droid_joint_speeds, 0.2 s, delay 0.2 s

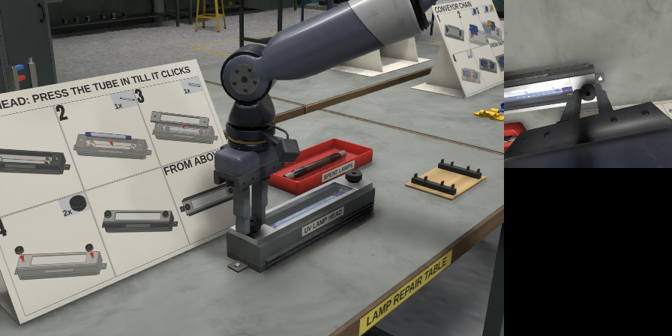R joints 8 49 65 0 65 25, 605 -78 919, 0 0 -100, 55 84 0, 28. Torso joints 496. Base. Camera 548 700 1316, 7 -93 -37, -100 -7 0

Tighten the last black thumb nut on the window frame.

[-0.01, 0.00, 0.01, 0.00, 0.00, 1.12, 1.00, 0.000, 0.000, 0.000, 0.00]
